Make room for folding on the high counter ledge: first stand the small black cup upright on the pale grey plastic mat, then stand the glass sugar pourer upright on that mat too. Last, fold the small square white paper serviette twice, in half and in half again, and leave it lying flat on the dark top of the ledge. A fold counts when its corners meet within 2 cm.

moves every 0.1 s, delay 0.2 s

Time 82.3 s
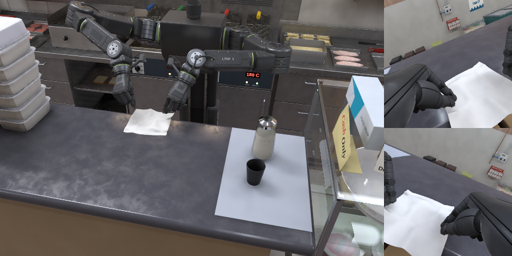C537 R451664499537591480477488403000t510536605i514544606m505538554r491536548l482535543e392615586 L480665491458591498522512597000t510464605i515457606m505462553r492464547l482465543e579632524

Rm500500505r500499504 Lt504487496i502512496m500500501r500500501l500500501
Rt502508497i501493497m500500502r500500502 Lt504487496m500500498r500500499l500500499
R501499502499500500500i501492497m500500499r500500499 Lt504491497i501507498m500500499r500499498
Rt502509497i501492497l501501499 Lt502506501i499492502m500501511l500500499
Rt502503499i500501500m500500499r500500499l501500499 Lt500524503i500469503m499492533r500500501
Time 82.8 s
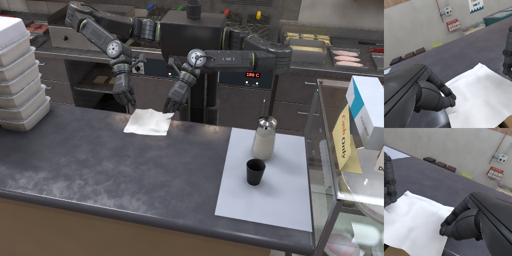C537 R451664498537591480477488403000t511534605i514541605m505537561r492534554l482533549e392615587 L480665491458591498522512597000t510463604i516458605m505463557r492466550l482466546e579632524

Rm500500501r500500501l500500501 Lt502539501i503459500m499466545r500501504l500500501
Rm500500502r500500502 Lt502538498i505464497m500448535l500500503
Rt502504499m500500502r500500502 Lt502526496i504480496m501456515r500500504
Lt501514497r500500502l500500502
Rm500500501r500500501 Lm501491499l500501502
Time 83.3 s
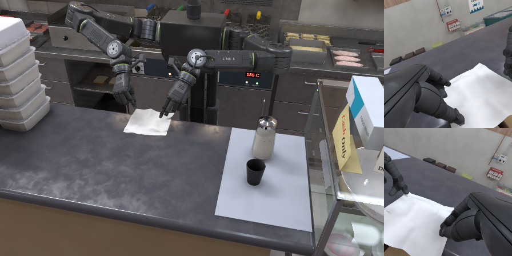C537 R451665498537591479477487403000t511533605i514542605m505537561r492534554l482533549e391615587 L480665490458591498522512597068t512501606i519416606m504425606r492466554l482466548e579632524

hold
Li500499500
Rt501496501i499509502m499500506
Rt501480502i500524503m499508525
Rt499466500i502536502m499532540l500500501
